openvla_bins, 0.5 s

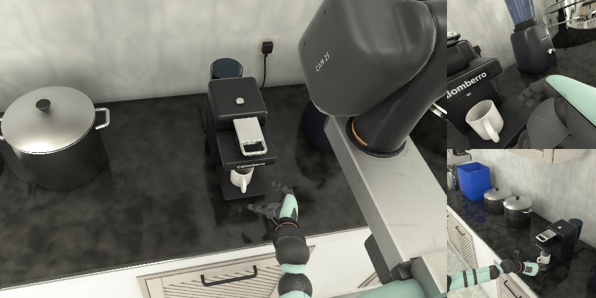R 117 136 1074, -58 -15 80, 74 -50 44, 86, tips 15 -4 125, 25 97 126, 5 97 125, -11 40 66, -27 38 59. Camera 1026, 7 -60 -80

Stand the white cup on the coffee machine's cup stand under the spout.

130 133 125 128 128 128 227 128 128 128 128 128 128 128 128 128 128 128 128 128 128 128
